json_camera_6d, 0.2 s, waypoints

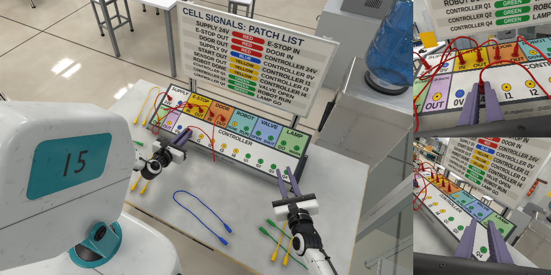R 264 119 936, -4 -67 74, 96 -24 -17, 23. L -81 -21 1160, 45 -52 72, 89 37 -29, 11. Base. Camera 981, 0 -62 -79
{"right": {"position": [0.264, 0.119, 0.936], "rotation": [-0.293, -0.703, -0.648, 0.955, -0.244, -0.167], "gripper": 0.023}, "left": {"position": [-0.081, -0.021, 1.160], "rotation": [0.114, -0.768, -0.630, 0.885, 0.367, -0.287], "gripper": 0.011}, "base": [0.000, 0.000, 0.000]}

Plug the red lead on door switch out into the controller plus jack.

{"right": {"position": [0.265, 0.119, 0.938], "rotation": [-0.292, -0.704, -0.647, 0.955, -0.244, -0.166], "gripper": 0.023}, "left": {"position": [-0.079, -0.016, 1.175], "rotation": [0.125, -0.778, -0.616, 0.886, 0.367, -0.285], "gripper": 0.000}, "base": [0.000, 0.000, 0.000]}
